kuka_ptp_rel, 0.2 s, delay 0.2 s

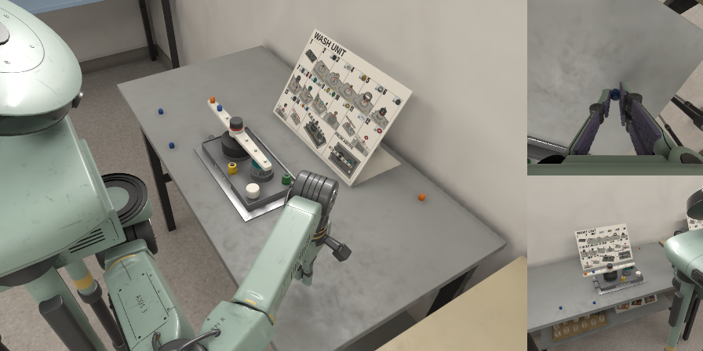R joints 96 101 -75 128 -72 95 99, 540 -182 57, 0 0 -100, -91 -42 0, 14. Torso joints 616. Base. Camera 214 -572 824, 36 63 -69, 87 -50 0

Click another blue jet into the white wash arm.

PTP_REL {A1 -0.55, A2 3.41, A3 5.02, A4 -3.58, A5 5.25, A6 3.17, A7 -0.56}
GRIP(8.7)
